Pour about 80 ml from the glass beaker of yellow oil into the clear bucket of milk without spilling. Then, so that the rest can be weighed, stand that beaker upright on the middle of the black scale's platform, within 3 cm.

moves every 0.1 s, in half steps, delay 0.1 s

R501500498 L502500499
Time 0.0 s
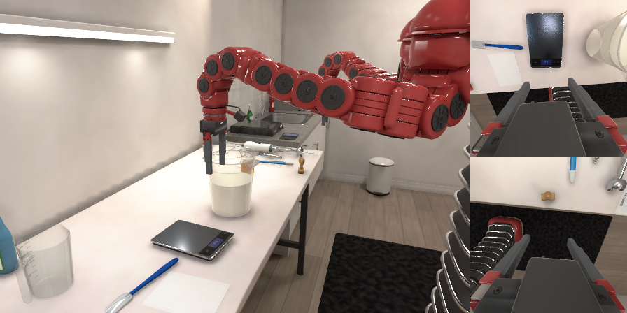C517 R612578647500600500538500592080e635516604 L489578481500600500538500592080e526511449

R492498498501500502500e498490499 L494500492501498502500
R475496499502498507500 L482498482503494503500
R448492499504498514500 L464496466508490509500
R419488499506496521500 L447494453511486512500
R394486500510496530500 L431490438514480517500
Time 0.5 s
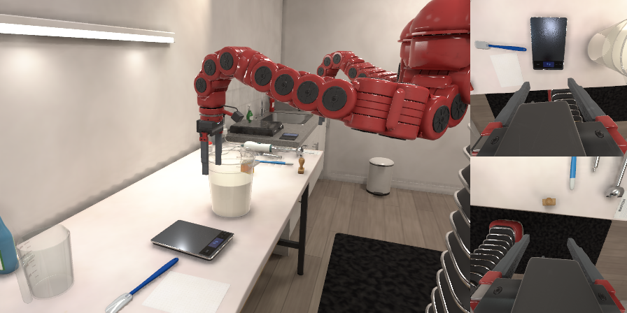C517 R607577647495600501537501593080e635515604 L485578478497600502534499594080e526512446

R379484500512496537500 L420486426515478519500
R375484501514494544500 L417482415514476523500
R379482502514494546500e503504488 L419480407512476522500e490528435
R385482501514494546500 L423478402512474522500
R398482501514494546500 L426478399512474522500
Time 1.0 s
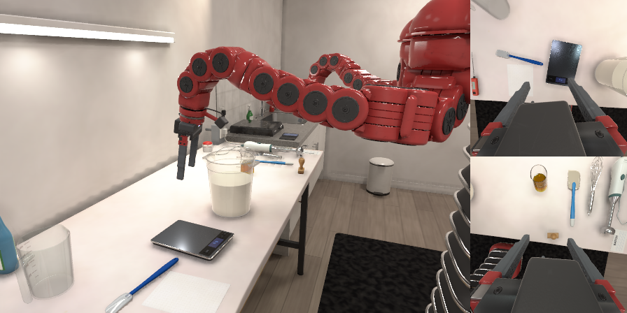C517 R581574648468594509533502594080e630521602 L468574462482598511519493598080e524514433

R399482502516494546500 L429478394512474524500
R406482501516494546500 L434476393510476524500
R408482502516494546500 L438472392510478524500e505508435
R415484500516494546500 L445470390508478523500e505506435
R418482501515494548500 L450468387508478523500e510502436
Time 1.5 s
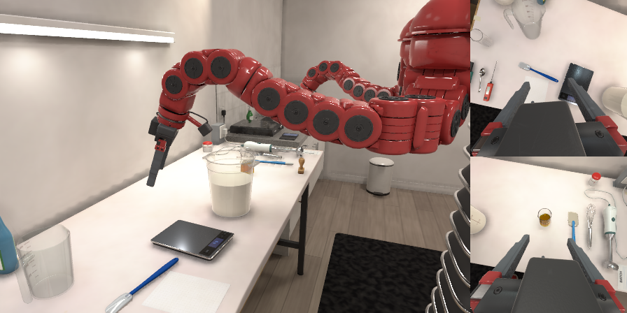C517 R560570649439578515527503596080e629529600 L452568440464592513503487599080e523519418

R420480502515494548500 L454468386505478524500e510508438
R427482501514494546500 L460468388506478523500
R435486500513494541500 L468472397504482520500
R449490502511496534500 L477478414504484516500
R461492499509498528500 L485482437500488513500
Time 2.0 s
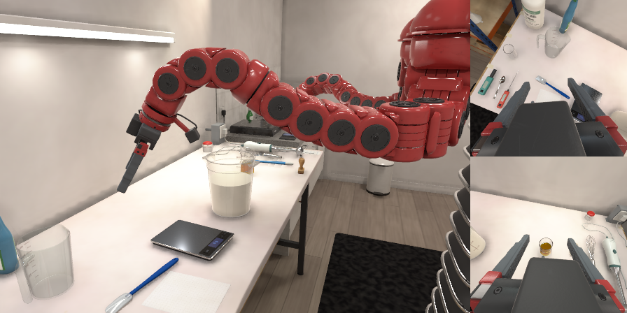C517 R543566649417553518522501598080e626543597 L443562416448585510490482598080e525520405

R477494501507500519500 L492488458502492509500
hold
hold
L501500498
hold
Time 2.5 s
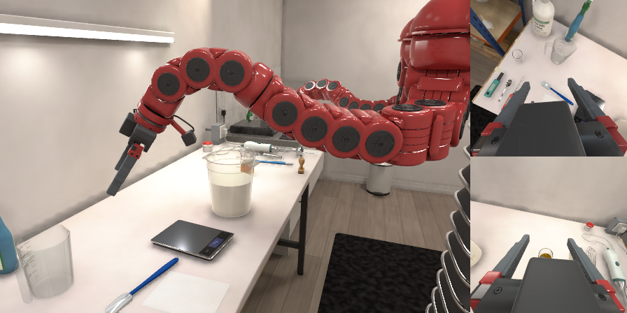C517 R539565650412544519521500598080e624549595 L441559409444582509486480597080e526522401

hold
hold
hold
R505500497 L504502499
hold
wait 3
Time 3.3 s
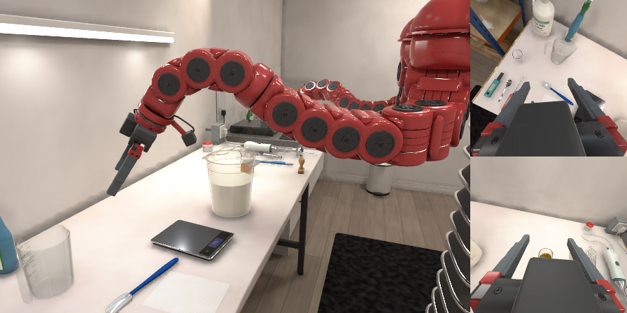C517 R539565649412544519521500598080e624549595 L441560409444582509486480597080e526522401

R502504499 L502502499
R502512499e503500503 L504510499e500504500
R502522499e503512503 L504522499e500516500
R502534499e503526503 L502536499e500530500
R502546499e499542502 L502546499e498542499
R502558499e498550501 L502556499e500552500
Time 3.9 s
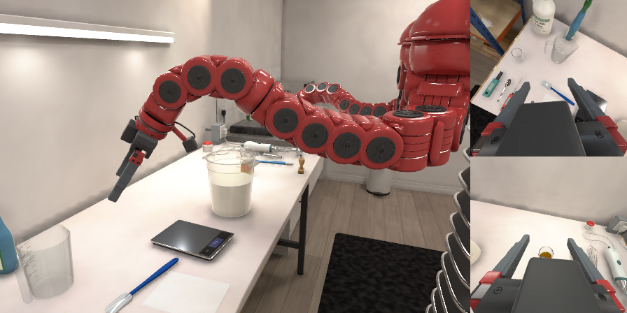C517 R539568649412544519521500598080e625551595 L442563409444582509486480597080e526525401

R501556498e498548501 L502556499e499550502
R502550499e499544502 L502550499e499544502
R502544499e499540502 L502546499e498540501
R502540499e499538504 L502540499e498538501
R502542499e499538504 L502542501e498538501
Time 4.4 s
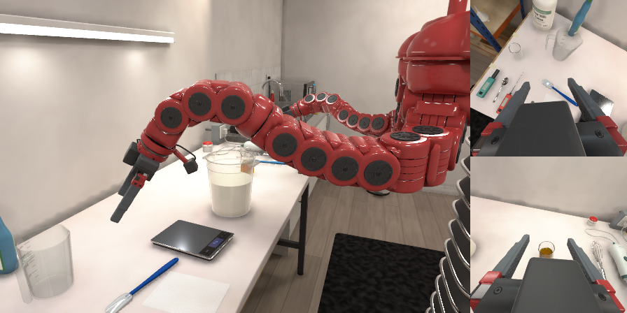C517 R539580649412544519521500598080e625562595 L441575409444582509486480597080e527535401

R502540499e499536504 L502538501e498538499
R502542499e499538504 L502542501e498538501
R502540499e499536504 L502540499e498538499
R502542499e499538504 L502544499e498538501
R502540499e499536504 L502542499e498538499
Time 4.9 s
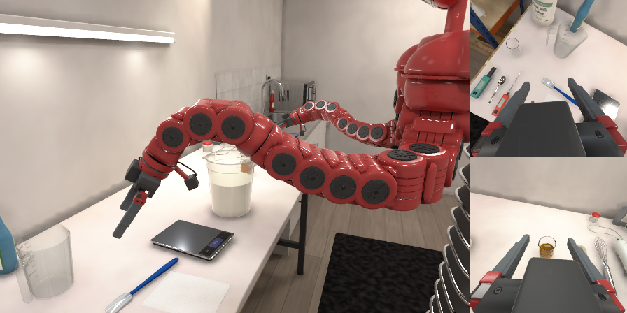C517 R539589649412544519521500598080e625571595 L441584409444582509486480597080e527544401

R502540499e499536504 L502540499e498536499
R501538498e499536504 L502538499e498536499
R502544499e499540504 L502544499e500542500
R502546499e499542504 L502546499e498544501
R502544499e499540504 L502544499e498540501
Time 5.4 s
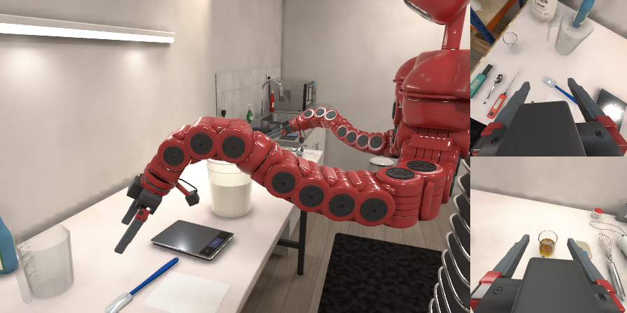C517 R539598649412544519521500598080e625580595 L441593409444582509486480597080e527553401

R501540498e499536504 L502540501e498536501
R501538498e499536504 L502540501e498536499
R502546499e499542504 L502546499e500544500
R502548499e499544504 L502548499e498544501
R502546499e499542502 L502546499e498542501
